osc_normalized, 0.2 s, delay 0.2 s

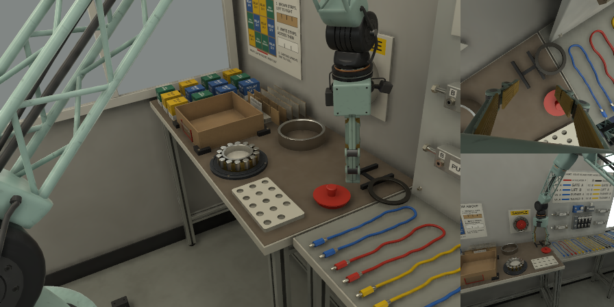R 795 295 68, 6 -1 -100, -63 -77 -3, 103. Camera 197 -420 646, 30 81 -50, 91 -40 -11

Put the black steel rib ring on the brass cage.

[0.081, -0.127, -0.006, 0.008, -0.002, -0.226, -0.27]
